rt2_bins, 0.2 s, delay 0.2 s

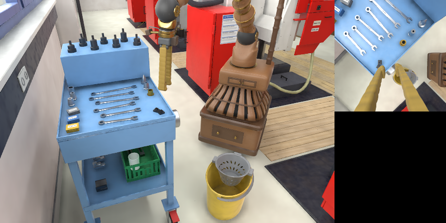R 1014 -176 927, 0 -6 -100, -99 -14 0, 41. Camera 1896 301 1393, -75 -40 -53, -46 89 -2

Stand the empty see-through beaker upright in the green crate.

0 141 122 113 130 128 121 181
